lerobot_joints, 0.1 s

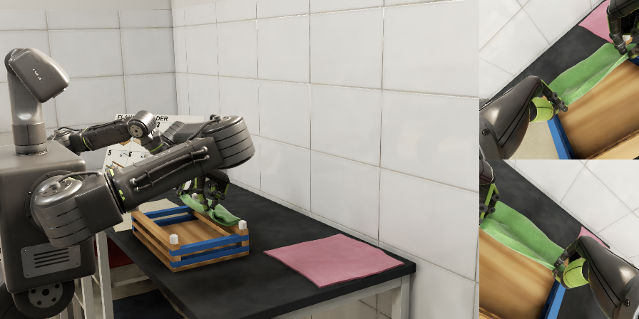R joints 108 11 -97 103 -108 79 -85, 454 68 129, -5 7 -100, 100 5 -4, 0, tips 15 38 123, 17 55 125, 7 45 63, -10 43 56, -22 42 51. L joints 84 67 -69 122 75 -80 50, 442 245 128, -10 -7 -99, -99 11 9, 0, tips 12 -55 120, 22 -43 123, 6 -71 124, -10 -43 56, -22 -42 51. Torso joints 305. Base. Camera -138 -1168 549, 47 85 -21, 87 -49 -3
{"right_j1.pos": 108.5, "right_j2.pos": 10.7, "right_j3.pos": -97.4, "right_j4.pos": 103.3, "right_j5.pos": -108.2, "right_j6.pos": 78.8, "right_j7.pos": -85.1, "right_grip.pos": 0, "right_thumb_x.pos": 14.8, "right_thumb_y.pos": 38.2, "right_thumb_z.pos": 123.2, "right_index_x.pos": 16.6, "right_index_y.pos": 54.8, "right_index_z.pos": 124.6, "right_middle_x.pos": 6.6, "right_middle_y.pos": 45.2, "right_middle_z.pos": 63.2, "right_ring_x.pos": -10.1, "right_ring_y.pos": 43.0, "right_ring_z.pos": 56.1, "right_little_x.pos": -21.8, "right_little_y.pos": 41.6, "right_little_z.pos": 50.8, "left_j1.pos": 83.9, "left_j2.pos": 67.3, "left_j3.pos": -68.7, "left_j4.pos": 122.3, "left_j5.pos": 75.1, "left_j6.pos": -80.2, "left_j7.pos": 49.7, "left_grip.pos": 0, "left_thumb_x.pos": 11.8, "left_thumb_y.pos": -55.3, "left_thumb_z.pos": 120.2, "left_index_x.pos": 22.5, "left_index_y.pos": -42.7, "left_index_z.pos": 122.9, "left_middle_x.pos": 5.9, "left_middle_y.pos": -70.6, "left_middle_z.pos": 123.6, "left_ring_x.pos": -9.9, "left_ring_y.pos": -42.9, "left_ring_z.pos": 55.8, "left_little_x.pos": -21.9, "left_little_y.pos": -41.9, "left_little_z.pos": 50.6, "t1.pos": 305.3, "forward.pos": 0.0, "left.pos": 0.0, "turn_left.pos": 0.0}

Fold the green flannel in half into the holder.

{"right_j1.pos": 107.8, "right_j2.pos": 10.6, "right_j3.pos": -98.2, "right_j4.pos": 105.3, "right_j5.pos": -108.4, "right_j6.pos": 78.5, "right_j7.pos": -83.1, "right_grip.pos": 0, "right_thumb_x.pos": 18.0, "right_thumb_y.pos": 58.2, "right_thumb_z.pos": 115.1, "right_index_x.pos": 19.7, "right_index_y.pos": 36.2, "right_index_z.pos": 116.5, "right_middle_x.pos": 6.6, "right_middle_y.pos": 45.1, "right_middle_z.pos": 62.8, "right_ring_x.pos": -10.2, "right_ring_y.pos": 42.6, "right_ring_z.pos": 56.1, "right_little_x.pos": -21.4, "right_little_y.pos": 41.7, "right_little_z.pos": 50.8, "left_j1.pos": 83.5, "left_j2.pos": 68.7, "left_j3.pos": -70.1, "left_j4.pos": 123.7, "left_j5.pos": 76.0, "left_j6.pos": -79.8, "left_j7.pos": 50.4, "left_grip.pos": 0, "left_thumb_x.pos": 19.4, "left_thumb_y.pos": -79.4, "left_thumb_z.pos": 105.6, "left_index_x.pos": 17.1, "left_index_y.pos": -29.5, "left_index_z.pos": 116.0, "left_middle_x.pos": 5.5, "left_middle_y.pos": -57.7, "left_middle_z.pos": 119.4, "left_ring_x.pos": -10.0, "left_ring_y.pos": -43.1, "left_ring_z.pos": 55.7, "left_little_x.pos": -21.5, "left_little_y.pos": -41.9, "left_little_z.pos": 50.5, "t1.pos": 305.2, "forward.pos": 0.0, "left.pos": 0.0, "turn_left.pos": 0.0}
